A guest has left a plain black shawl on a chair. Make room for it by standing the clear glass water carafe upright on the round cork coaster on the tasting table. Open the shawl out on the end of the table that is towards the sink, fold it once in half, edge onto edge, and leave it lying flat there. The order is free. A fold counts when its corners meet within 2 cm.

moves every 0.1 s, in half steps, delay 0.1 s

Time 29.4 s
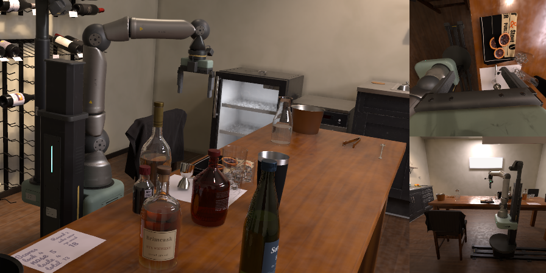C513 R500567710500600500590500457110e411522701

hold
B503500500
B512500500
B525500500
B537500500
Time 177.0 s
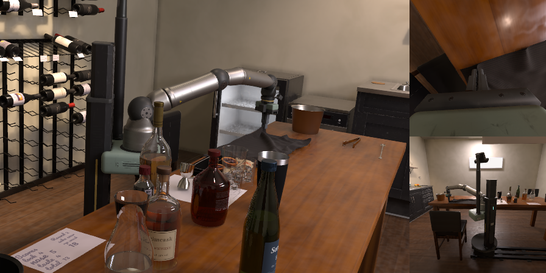C513 R588628874500600500571501430003e522564812

hold
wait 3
R497510503500498500500
R492518507
R490522508497498499500
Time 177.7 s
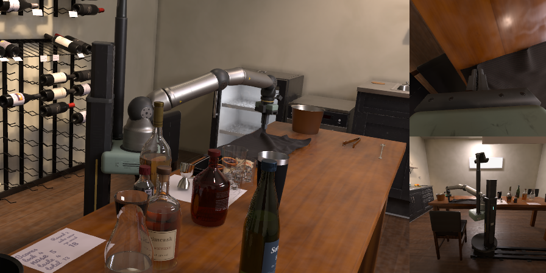C513 R587630874500600501572501430003e522564812

R491518506499498498532
R495512504500500500500
hold
hold
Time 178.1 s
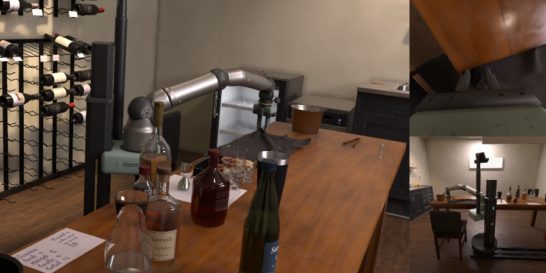C513 R586633875500600500572500431035e522564812

R498496501
R496478501
R493458503
R493448503
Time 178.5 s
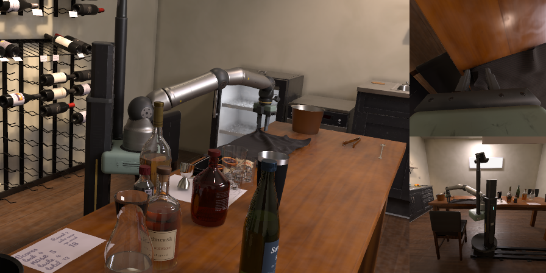C513 R586630876500600500572500431035e522564812

R496446500
R504446490501500497500
R517444478501500493500
R536444462504500490500
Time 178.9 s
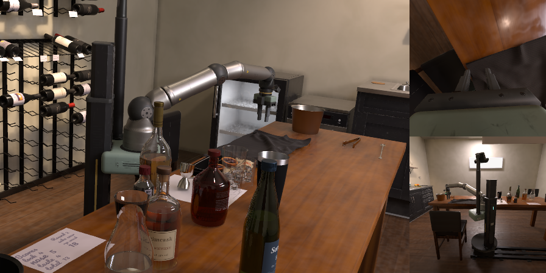C513 R586618874502600500572499431035e520559812

R553442449507500486500
R563442436507500484500
R564442435507500484500
R564442435507500484500
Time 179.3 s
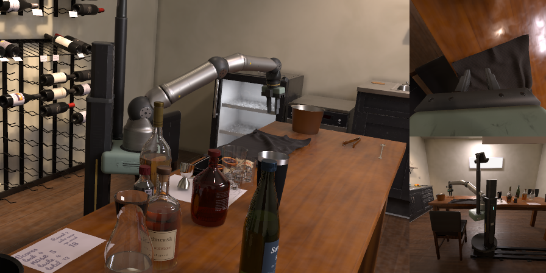C513 R597605862512599505572494431035e520550803

R563440436506500483500
R563440438506500483500
R563440438507500484500
R561444438507500484500
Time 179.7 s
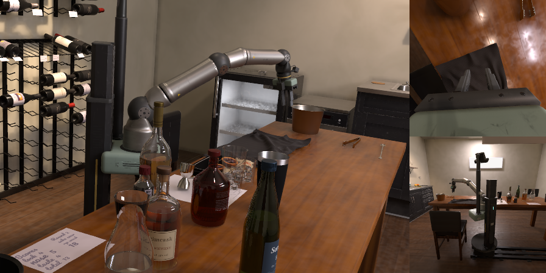C513 R611591848525596510571489430035e521545794

R556448445507500484500
R543458457504500490500
R531472470503500492500
R516488485
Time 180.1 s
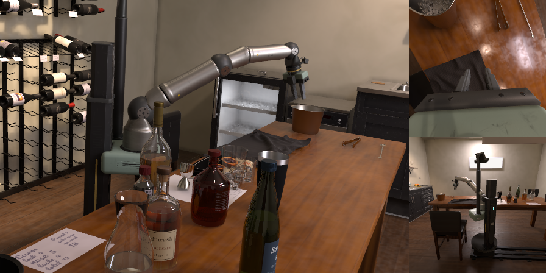C513 R622581837533593514570485430035e523546789

hold
R502500499
hold
hold
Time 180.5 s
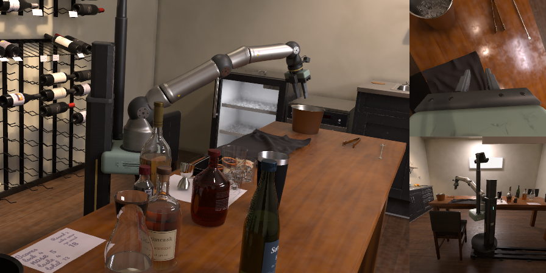C513 R623580835535593514570485430035e524546788

R489508489501510502540
R478520477500518506500
R467526466501526508500
R462534459502530510500e474450457
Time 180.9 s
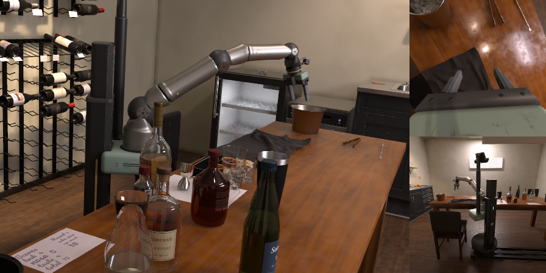C513 R620583832533594511563487424075e522542785

R457536453503534512500
R457538453503534512500
R456538455503534512500
R455538453503536512500
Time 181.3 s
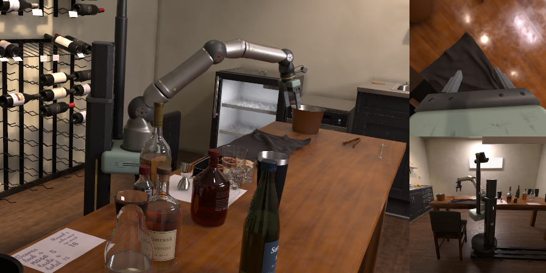C513 R611591822528596505542493410075e515532777

R455538453503536512500
R454538456503534512500
R455538453503534512500
R456538455503534512500
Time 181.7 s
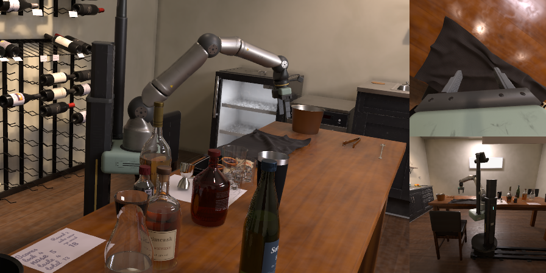C513 R601600812520598501517498401075e509525773

R456538455503534512500
R455538453503534514500
R455536453503536514500
R457538457503536512500
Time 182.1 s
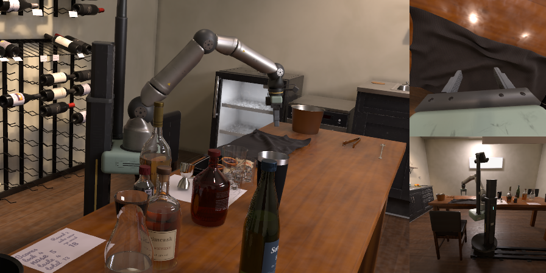C513 R591608802511599499490501401075e505521770

R457538457501534513500
R459538456501532513500
R464544465502528510500
R472554474503522507500
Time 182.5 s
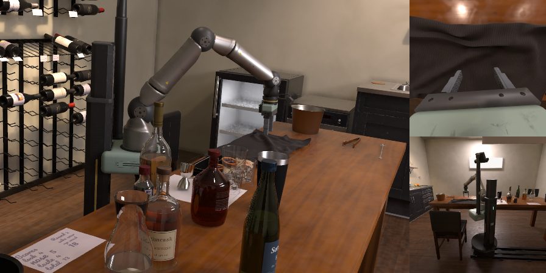C513 R581617793502600499465500406075e503519767

R483564485501512504500
R496568491
R512554493
R527534487
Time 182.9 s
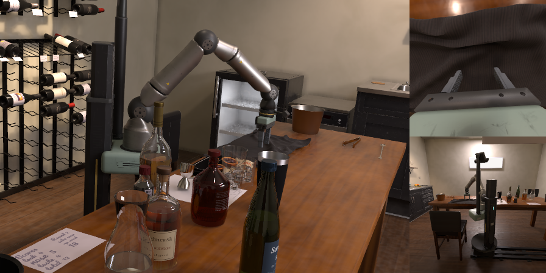C513 R579631790500600500457500409075e506522767

R534516484
R538504482
R540500482e524524486
R540500482
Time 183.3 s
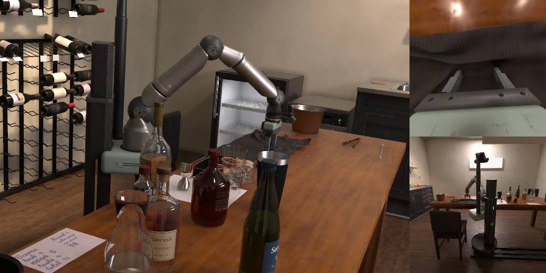C513 R586634786500600500458500409075e512527766

R540500482
R540500482
R540500482
R539500484
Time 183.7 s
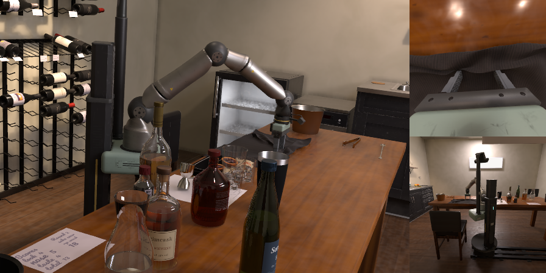C513 R594634782500600500458500409075e517532763

R541500484
R540502482
R540500482
R540498482
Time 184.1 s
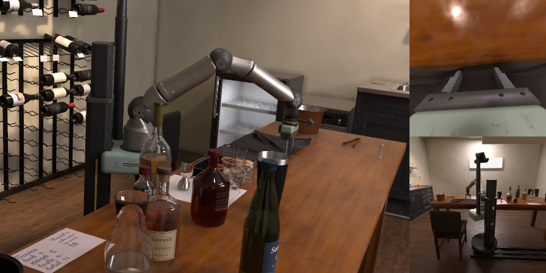C513 R604634778500600500458500409075e522539762

R534488484
R529474486
R518446491
R508422493
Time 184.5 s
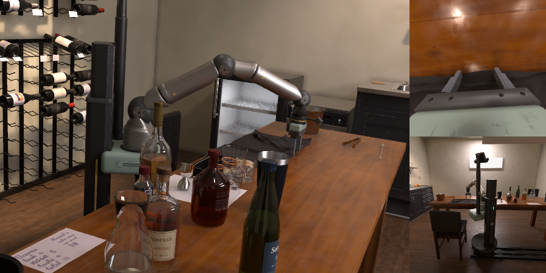C513 R611630774500600500458500409075e526544761

R505404485499496498500
R508402471499492498500
R511404457499488498500
R514406449499486498500
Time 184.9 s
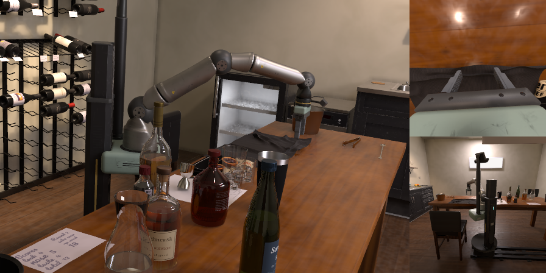C513 R612612771501600500460500408075e523540760

R514412449499486498500
R513420452499486498500
R510436461499488498500
R507456474500492500500
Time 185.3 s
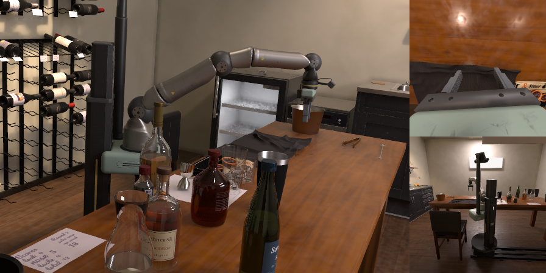C513 R615590759503600500472500404075e523541757

R503480486
R502494495500500500500
hold
hold
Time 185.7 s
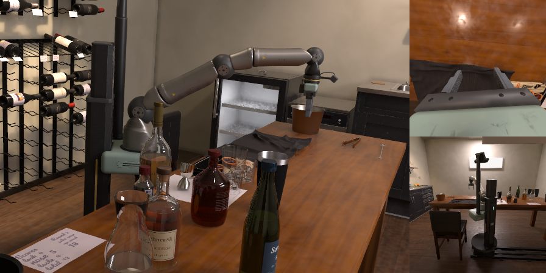C513 R616585756503600500474501403075e525544756

R481512512500502500465
R458524524
R436528533500504500500
R425538539500506500500e430424498
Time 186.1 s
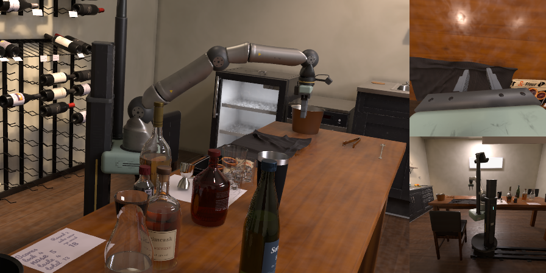C513 R610589759503600500473500404040e520536756

R417540545500506500500e432434502
R415542545501506502500e437444508
R413544546501506502500
R413544546501506502500
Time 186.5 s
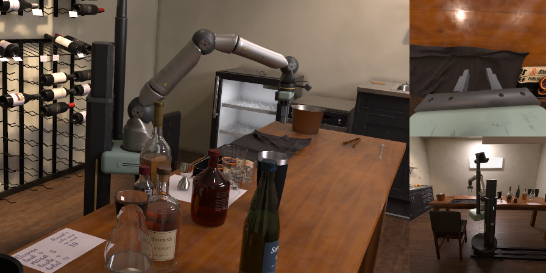C513 R592598769503600500468500405040e504521757

R413544546501506502500
R415544545501506502500
R415542545501506502500
R415544545501506502500
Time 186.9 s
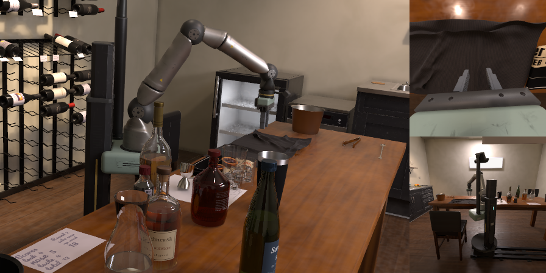C513 R573608780502600500464501407040e493513761

R415544545501506502500
R415544545499506503500
R421544540499506503500
R434546533501504502500
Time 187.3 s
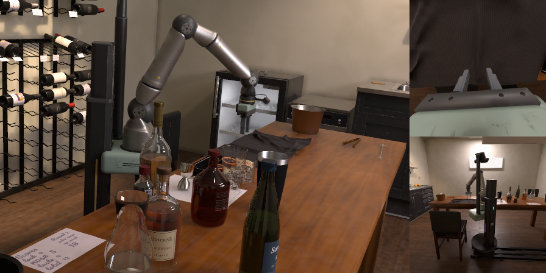C513 R554618790501600499459500409040e484508765

R457552522
R479558511501502502500
R493554505
R498544501
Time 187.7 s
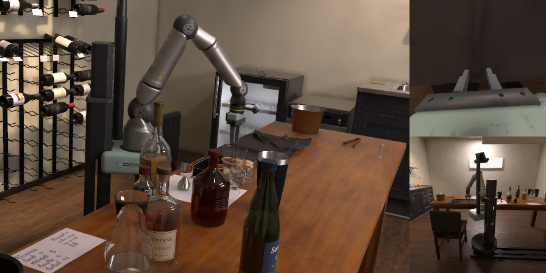C513 R546630794500600500457500410040e485509768

R500526500
hold
hold
R500498500500500500460
